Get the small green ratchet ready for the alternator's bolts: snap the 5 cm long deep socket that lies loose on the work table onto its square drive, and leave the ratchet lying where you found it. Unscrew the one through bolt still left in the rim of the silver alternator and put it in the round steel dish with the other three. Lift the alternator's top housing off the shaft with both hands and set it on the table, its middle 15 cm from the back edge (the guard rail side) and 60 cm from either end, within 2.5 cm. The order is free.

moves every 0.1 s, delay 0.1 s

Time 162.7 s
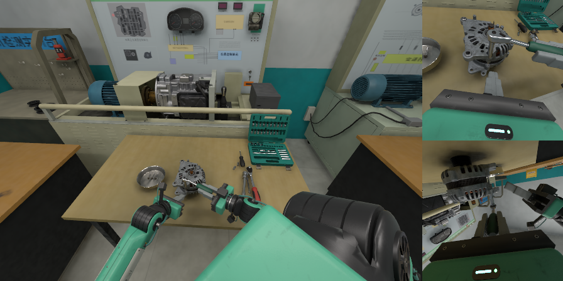C538 R488643357409505540460500409021e616626286 L468660353535557574590500457000e416646227

R506499521500468499500e509461576
R503498521500469499500e495468572
R501498520500469499500e483477567
R499498520500469499500e471494555
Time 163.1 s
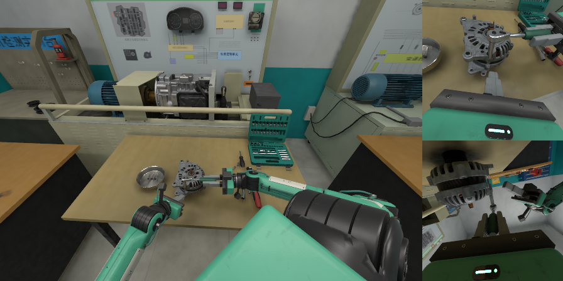C538 R489643365400504498502500400021e617615310 L468660353535557574590500457000e416646226

R496498519500470499500e458515542
R493498517500471499500e446527534
R491499515500471500500e435529532
R487499513500471500500e426525532
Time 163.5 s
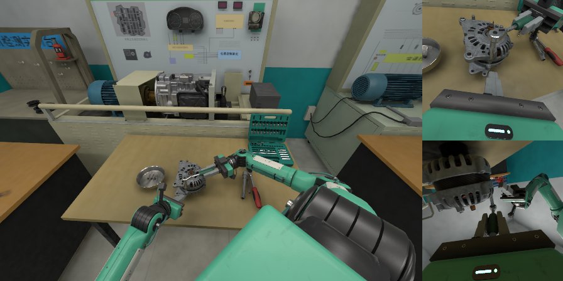C538 R487643375415505448552500414021e592621333 L468660352535557574591500457000e416646226

R486499511500472500500e425516532
R493499501500491500500e470510508
R504499488500515500500e530508474
R513499479501528500500e564500458
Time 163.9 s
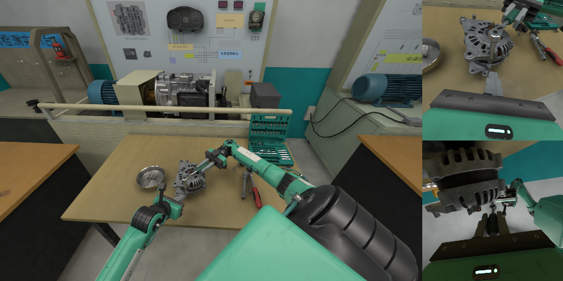C538 R485643378425505434566500425021e577625339 L469660352535557574591499458000e417646225

R514498478501530500500e570484461 L502498498
R510499478500530500500e563475464
R506500477499529500500e550483458 L499500500
R503499476500530500500
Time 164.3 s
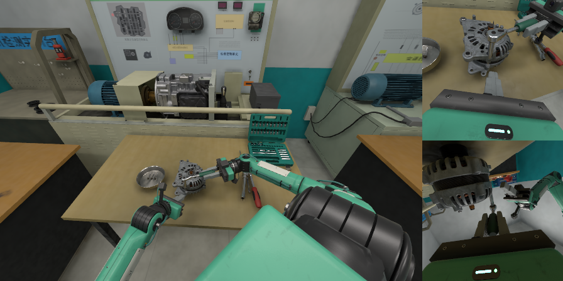C538 R488643370403505475525500403021e604620322 L468660353535557574590500457000e416646226

R502499475501532500500
R500499475501532499500 L500498498
R497499475500532499500 L499499499
R494499476500532500500
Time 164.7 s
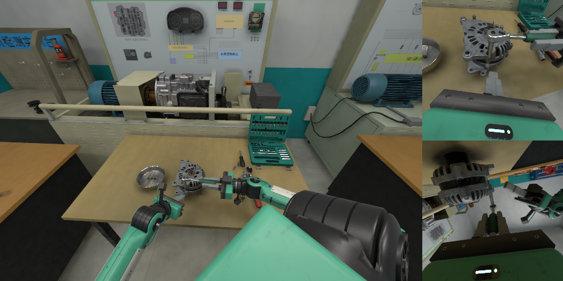C538 R489643361403505524476500403021e616622297 L468660353535557574590500457000e416646227

R491499478500532500500
R494499487500519500500
R503499503500493500500
R509499516500473500500
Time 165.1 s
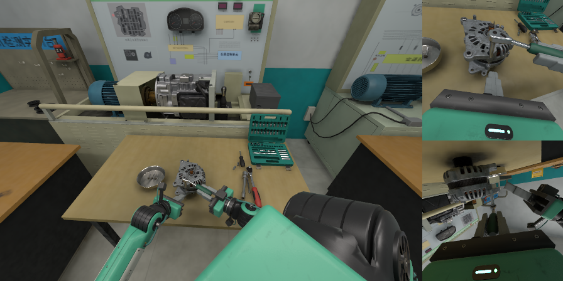C538 R487643354417505555445500417021e611633274 L468660353535557574590500457000e416646227

R510500522500467500500e516471563 L502500500
R506499522499468500500e502479561
R502498521500469499500
R499498520500469499500
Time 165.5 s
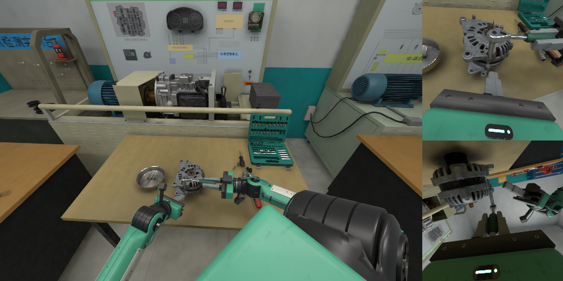C538 R489643364400505503497500400021e614621305 L468660353535557574590500457000e416646226

R497498520500469500500
R495498519500470500500e458506551
R492498518500470499500e444520541
R490498516500470499500e431525537
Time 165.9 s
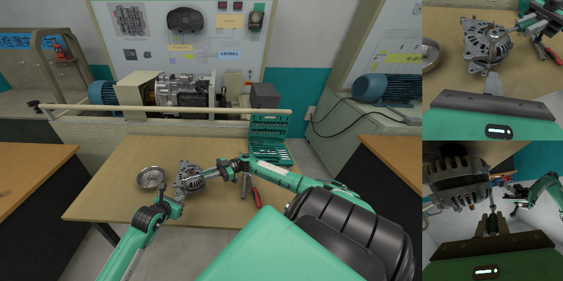C538 R488643374410505457543500410021e597623327 L468660352535557574591500457000e416646226

R487499513500470500500e427515539
R487499510500475500500e437501537
R497499498500497500500e497491511
R508499485500521500500e558482482
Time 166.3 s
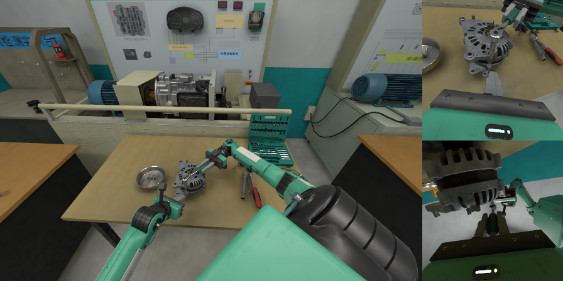C538 R484643379428505430570500428021e576625339 L468660352535557574591500458000e417646225

R514500478500530500500e575479468
R511499478501528500500
R507500479500527500500
R505500478500528500500
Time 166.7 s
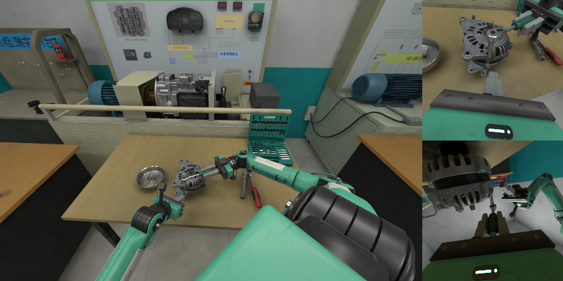C538 R488643371404505472529500404021e606617324 L468660352535557574590500457000e416646226

R503500476500530499500
R502500475500531499500
R499500475500532499500
R496500476500532499500 L499499499
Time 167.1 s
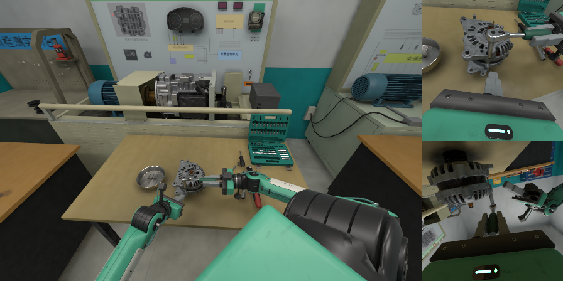C538 R489643363401505512488500401021e616619305 L468660353535557574590500457000e416646226

R494499477500532500500 L499499499
R491499478500532500500
R495499488
R504499504500491500500
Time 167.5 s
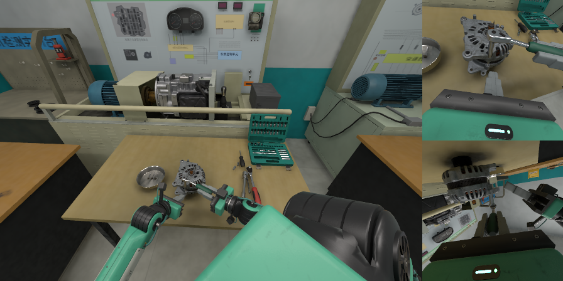C538 R487643354418505557443499418021e612632276 L468660353535557574590500457000e416646227

R510499517500472500500e526466562
R510499522500467500500
R506499522500467500500
R502498521500468499500
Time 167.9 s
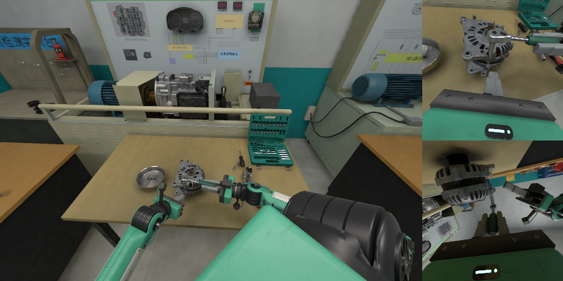C538 R489643362401504514486500401021e616621300 L468660353535557574590500457000e416646226

R499498520500469499500
R497498520500470499500e468498556
R495498519500470499500e454515544
R492498517500470499500e441524538
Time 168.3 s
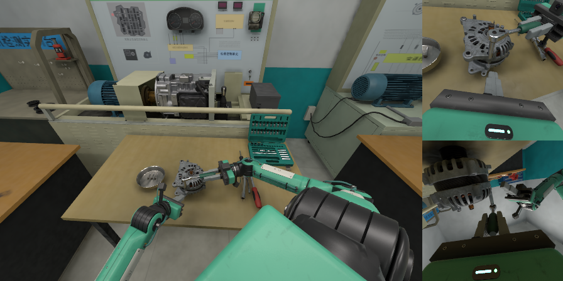C538 R489643370404505472528500404021e609617320 L468660352535557574591500457000e416646226

R489499515500470500500e430525537
R486499513500470500500e426515539
R488498508499476500500e442501535
R498498496500499500500e504490508
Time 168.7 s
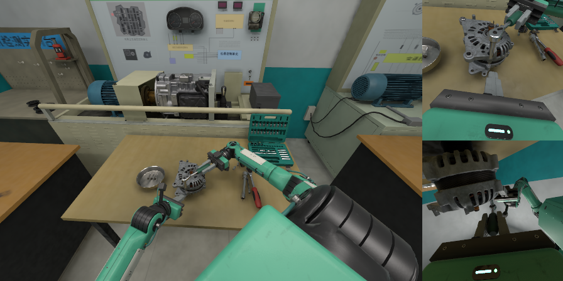C538 R484643378426505433567500426021e581626336 L468660352535557574591500458000e416646225

R509499484501522500500e560481481 L501498498
R514499478501529500500e575472472
R511499479500527500500e561470474
R507500480499526500500
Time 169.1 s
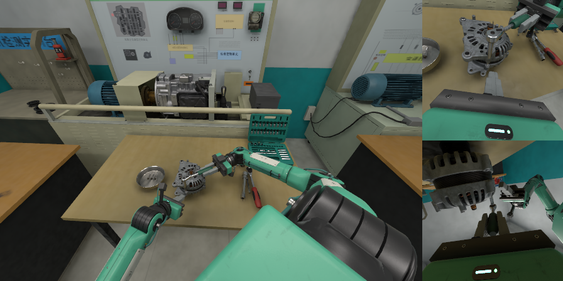C538 R487643374410505458543501410021e596617334 L468660352535557574590500457000e415646226

R505500479500527500500
R504500477500529500500 L500499499
R502500475500530499500
R499500475500531499500 L500499498
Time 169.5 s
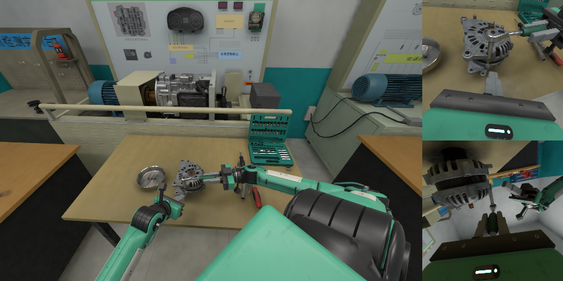C538 R489643365400504499501500400021e615613316 L468660353535557574590500457000e416646226

R496500476500532499500
R494500477500532499500
R491499478500532499500
R492499482500526500500
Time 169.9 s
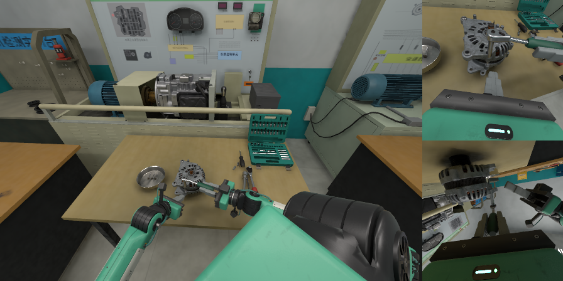C538 R487643356412505547453500412021e616626286 L468660353535557574590500457000e416646227

R496498491500512500500
hold
R501499500
hold
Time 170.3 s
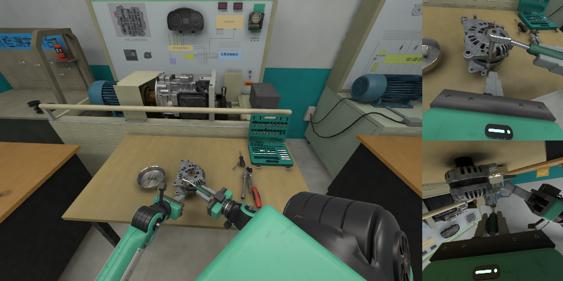C538 R486643353421506561439499421021e607636267 L468660353535557574590500457000e416646226

R500499498501501500500 L500498498
hold
R501500498502501503500
R502503497504500505500
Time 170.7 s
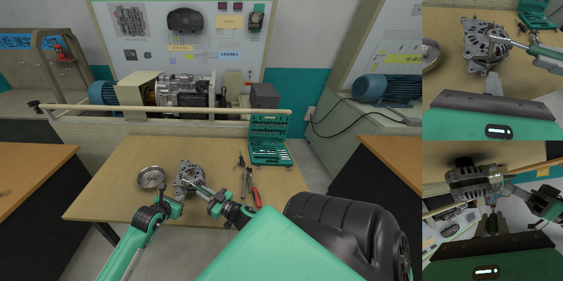C538 R486643353421505561439500421021e606636266 L468660353535557574590500457000e416646227

R503504497505500506500
R502504496505501506500e470514464
R501502497504501504500e477510474
R501500498
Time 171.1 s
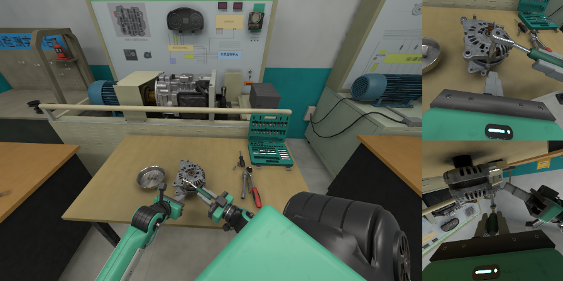C538 R487646352421494561438500421021e597641253 L468660353535557574590500457000e416646227

R501497499500500501500
R501495499
R500494499501500501500
R500494498
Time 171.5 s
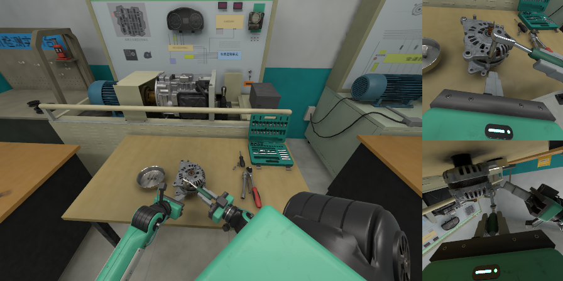C538 R488645352421493561438500421021e595642251 L468660353535557574590500457000e416646227

R500494498
R500495499
R500496499
hold
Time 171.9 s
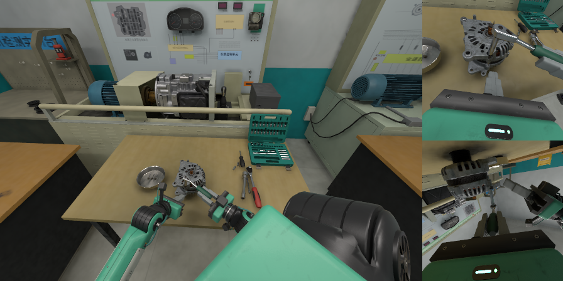C538 R488643352422492561438500421021e596642251 L468660353535557574590500457000e416646227

hold
hold
R499497500498500497500
R498495501496500494500
R497494502495500493500
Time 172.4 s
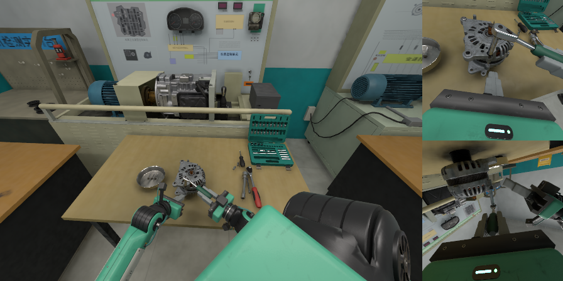C538 R487643352421494562438500421021e598641254 L468660353535557574590500457000e416646227

R497495501495500494500
R498497500
R500500499500500499500
R500501498
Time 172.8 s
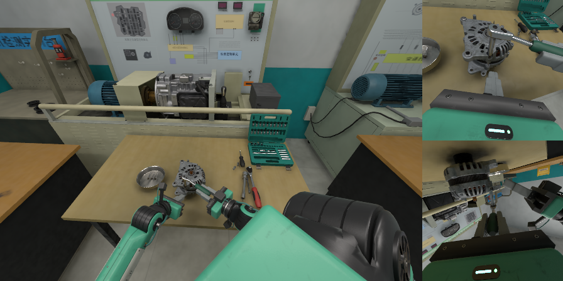C538 R486641353421505562438500421021e608635268 L468660353535557574590500457000e416646226

R500501498
R500502499
R500502499
hold
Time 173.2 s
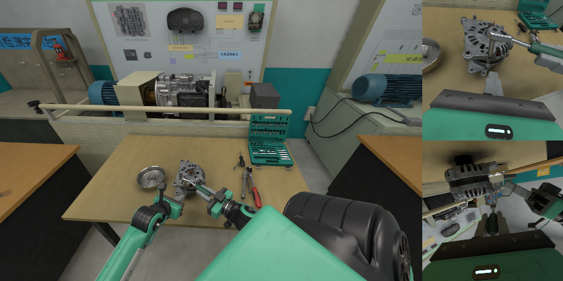C538 R486642353421505562438500421021e607636267 L468660353535557574590500457000e416646227

R500501499
hold
hold
hold
R503500504499492499500
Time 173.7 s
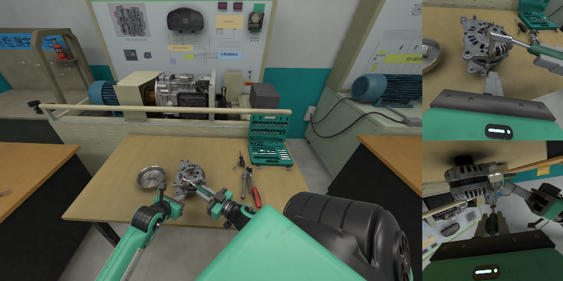C538 R486643353421504562438500421021e606636266 L468660353535557574590500457000e416646227

R506500509499484499500
R508500513499481499500
R507498512500481500500
R505497512501482500500e510480541
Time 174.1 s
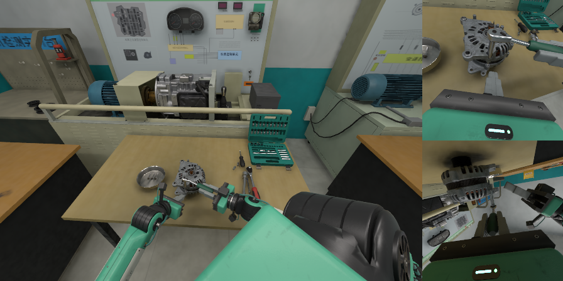C538 R488643357409505541459499409021e617624287 L468660353535557574590500457000e416646226

R503498509501485500500e504486532
R500499500501498500500e499499504
R497498491500512500500e495514473
R496497486500519500500e490522459
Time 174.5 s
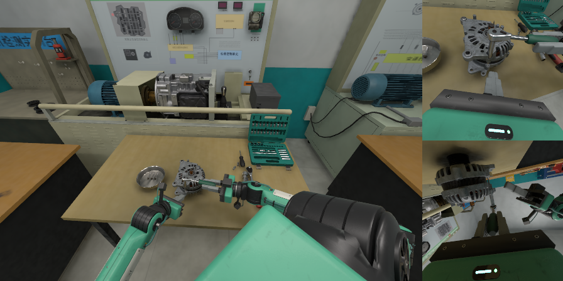C538 R489643359404505527473500404021e618621294 L468660352535557574590500457000e416646226

R495498486501519500500
R493499487501519500500
R493499489501517501500
R496499493501510501500
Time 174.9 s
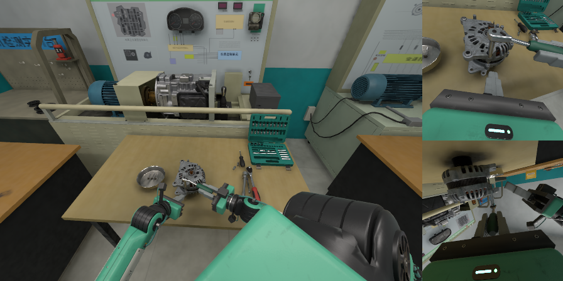C538 R487643354416506554446500416021e612631276 L468660353535557574590500457000e416646227

hold
R500499499500501500500
hold
hold
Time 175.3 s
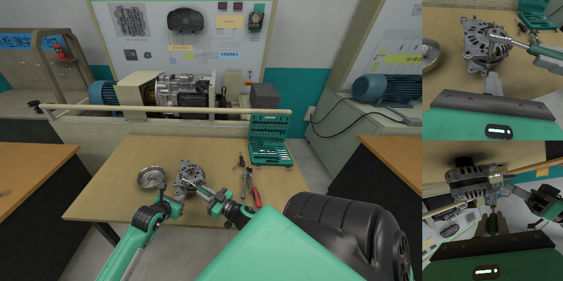C538 R486643353421505561439500421021e607636268 L468660353535557574590500457000e416646227

hold
L500495503503500498526
L500491508507501496500
L500487511510502495500
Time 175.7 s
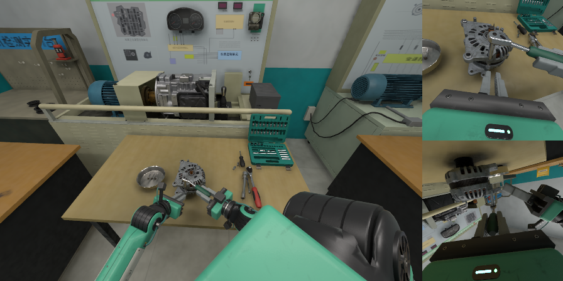C538 R486643353421506561439500421021e607636268 L468659354536554576590499457021e416646227

L500484514512503494500
L501484515513503494500
L501485516512502495500
L503489515508501496500
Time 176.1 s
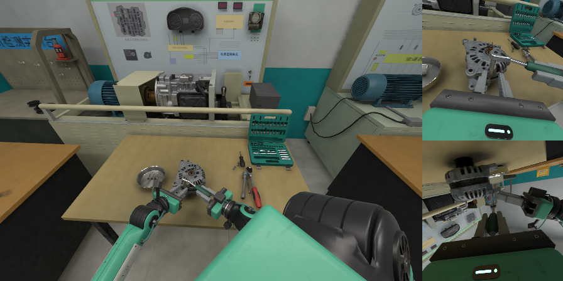C538 R486643353421506561439500421021e607635268 L468653361543537582589499454026e414645228

L506494514504500497500
L506497511502500499500
L505498508
hold
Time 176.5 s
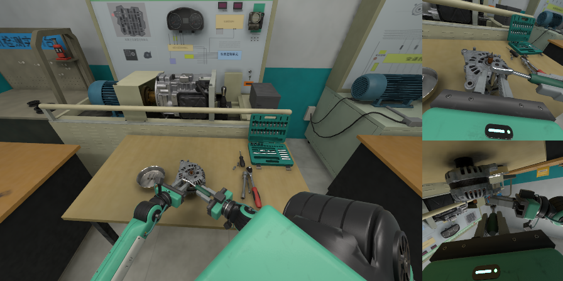C538 R486643353421506561439500421021e607635268 L470651367545531584588500453026e415642233

L501499500
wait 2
L500499499500500500497
L500499499500500500496
L500499498500500500508
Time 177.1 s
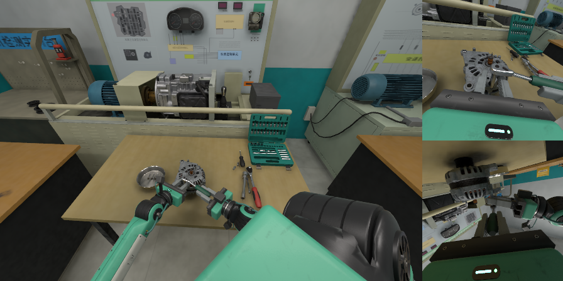C538 R486643353421506561439500421021e608635268 L471651368545531584588500453026e416642234

L500499498500500500497
hold
L500499499501500500497
hold
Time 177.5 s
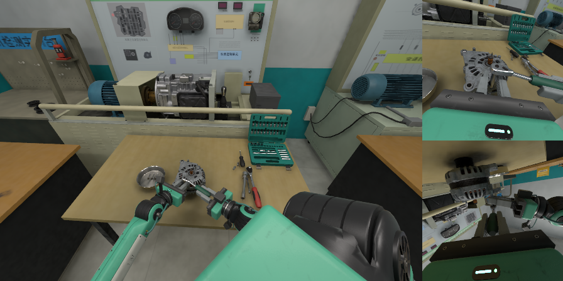C538 R486643353421506561439500421021e608635268 L471651368545531584588500453016e416642234

L500499499500500500497
hold
L500498499500500500497
hold
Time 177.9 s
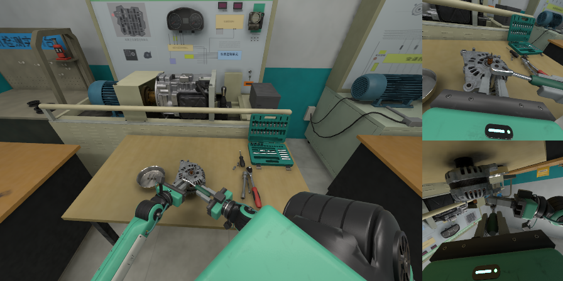C538 R486643353421506561439500421021e608635268 L471651368545531584588500453012e415642234

hold
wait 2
R506499507501487500500
R510499516501473500500
R511500522500468500500
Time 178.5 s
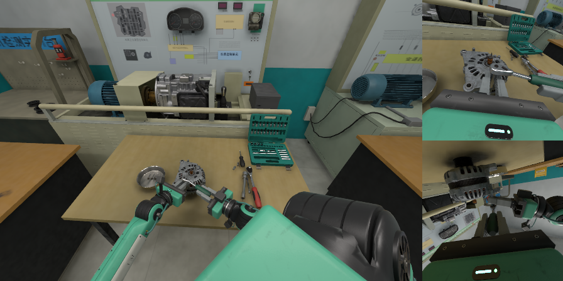C538 R487643354416505555445500416021e611633274 L471651368545531584588500453012e416642235

R508499522499468500500
R504498521500469499500e498473568 L499498498
R502498521500469499500
R499498520500470500500
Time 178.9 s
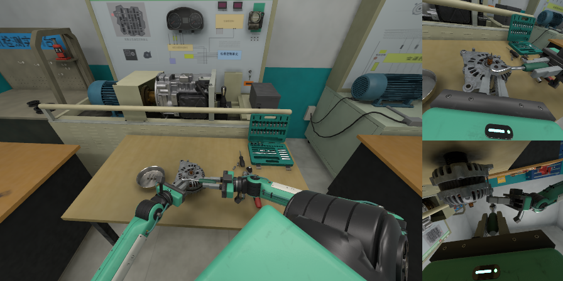C538 R489643363400505507493500400021e617617306 L471651368545531584588500453012e415642234

R497498520500471500500e463505548
R495498518500471500500e450522537
R492499517500471500500e439528533
R489499514500471500500e429526533
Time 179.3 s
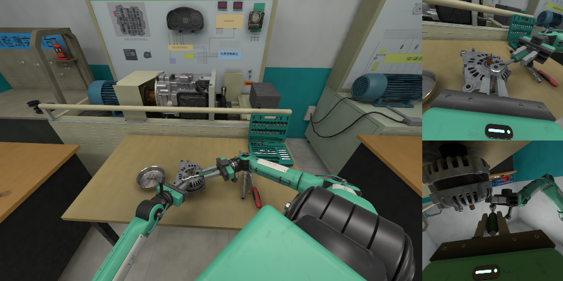C538 R488643373408505461539500408021e601619328 L471651367545531584588500453012e416642233

R487499513500471500500e421519534
R493498504500484500500e459504520
R504498491501509500500e529490493
R514499480501525500500e570479474
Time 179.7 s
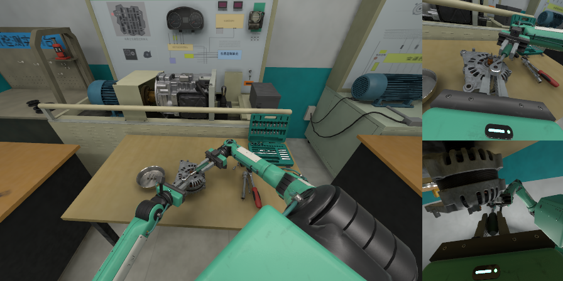C538 R485643378425505434566500425021e584624337 L472651367545531584588500453012e417642232

R516498478501528500500e571471472
R510498479500526500500e556474472
R506500479500525500500
R505500478500526500500
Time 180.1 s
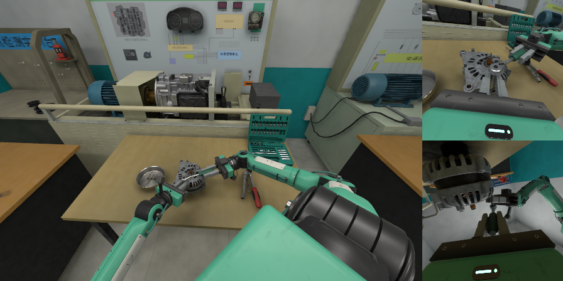C538 R488643372406505467533500406021e604615327 L471651367545531584588500452012e414642234

R503499476500528500500
R501499474500529500500 L500499499
R498499474501531500500 L500499499
R496499475501531499500
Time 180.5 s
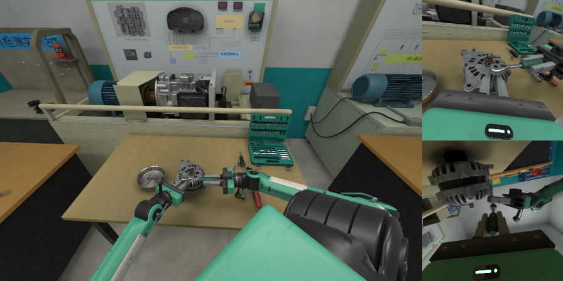C538 R490643363401505511489500401021e618617304 L471651367545531584588500452012e415642234

R493499476500531500500
R491499478500530500500
R497498492500509500500
R507499509500483500500
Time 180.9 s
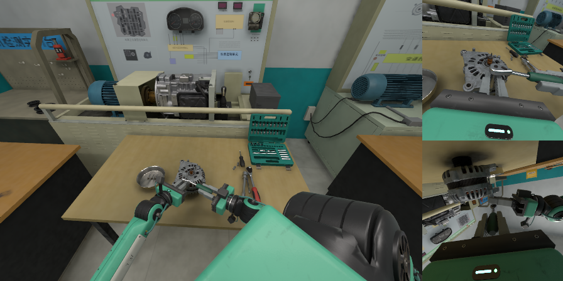C538 R487643354417505556444500417021e610633272 L471651368545531584588500452012e415642234

R511500520500469500500e529460573
R510499522500467500500e515464572
R505498521500469499500e502469571
R501498521500470499500 L498499498
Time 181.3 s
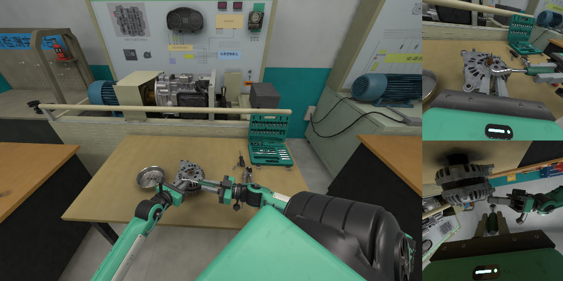C538 R489643360402504521479500402021e617621296 L471651368545531584588500453012e415642234

R499498521500470499500e477487561 L499499498
R498498521500470500500e464505549
R495498519500470500500e451521538
R492498517500471500500e440528534
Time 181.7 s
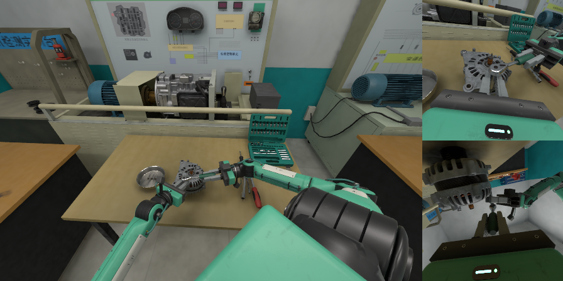C538 R489643370403505474526500403021e608616323 L471651367545531584588500453012e416642233

R489499514500471500500e431526533
R487499512500471500500e424518535
R490498506500480500500e449503528
R502498493500504500500e516489501
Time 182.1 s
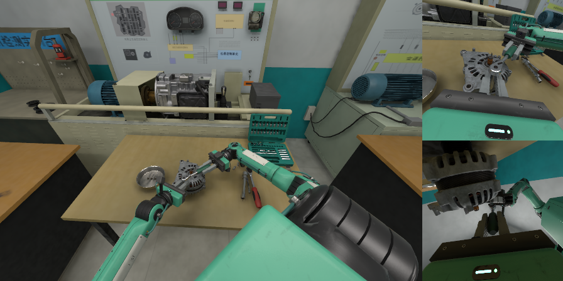C538 R485643378424505436564500424021e579626337 L471651367544531584588500453012e416642233

R512499482501523501500e565480478
R515500477501528500500e570479469 L502498497
R510499478500526499500 L500498498
R507499478500526500500 L499498499
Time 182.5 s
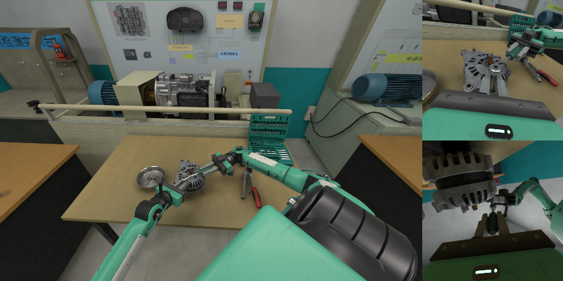C538 R487643374411505456544500410021e597618331 L471651367545531584588500453012e415642233

R505499477500527500500
R503499475500528500500
R501499474500530500500
R498499474500531500500 L500499499
